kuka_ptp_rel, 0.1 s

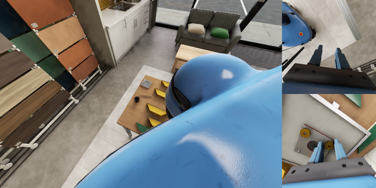R joints 100 26 72 0 -99 -165, -8 -721 84, 0 0 -100, -91 42 0, 34. L joints 88 -6 105 0 -99 -110, 90 532 31, 0 0 -100, 38 93 0, 40. Torso joints 758. Base. Camera 83 -46 854, 41 -36 -84, -66 -75 0

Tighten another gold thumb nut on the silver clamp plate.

R: GRIP(0.4)
